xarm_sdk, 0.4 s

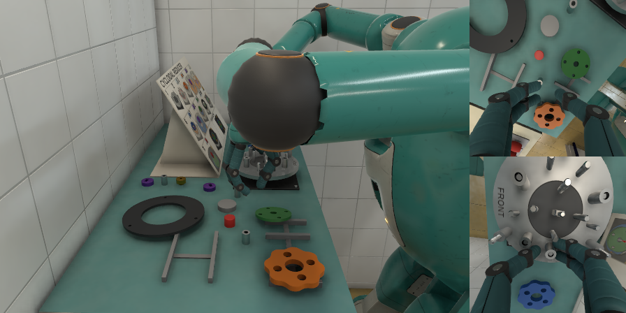R 375 -249 59, 7 3 -100, 94 32 7, 19, tips 0 -19 145, 12 16 146, -12 18 146. L 383 93 121, 0 0 -100, -84 -54 0, 21, tips 0 20 146, 12 -18 147, -12 -19 147. Base. Camera 325 733 452, 13 -91 -39, -99 -14 0
right.set_servo_cartesian([374.6, -248.6, 59.5, 175.8, -0.1, 108.7])
right.set_gripper_position(129)
right.move_thumb(0.0, -19.5, 145.2)
right.move_index(11.5, 15.6, 145.5)
right.move_middle(-11.5, 18.0, 146.1)
left.set_servo_cartesian([382.5, 92.7, 120.5, -180.0, -0.1, -57.0])
left.set_gripper_position(141)
left.move_thumb(0.0, 19.6, 145.7)
left.move_index(11.5, -18.3, 146.7)
left.move_middle(-11.5, -18.6, 146.6)
base.move(0.0, 0.0, 0.0)

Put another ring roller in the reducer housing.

right.set_servo_cartesian([376.0, -248.2, 63.9, 175.8, -0.1, 108.7])
right.set_gripper_position(168)
right.move_thumb(0.0, -19.7, 145.1)
right.move_index(11.5, 25.3, 147.2)
right.move_middle(-11.5, 20.0, 146.1)
left.set_servo_cartesian([382.7, 90.8, 124.5, -180.0, -0.1, -57.0])
left.set_gripper_position(148)
left.move_thumb(0.0, 20.6, 145.7)
left.move_index(11.5, -18.4, 146.7)
left.move_middle(-11.5, -18.8, 146.6)
base.move(0.2, 0.0, 0.0)
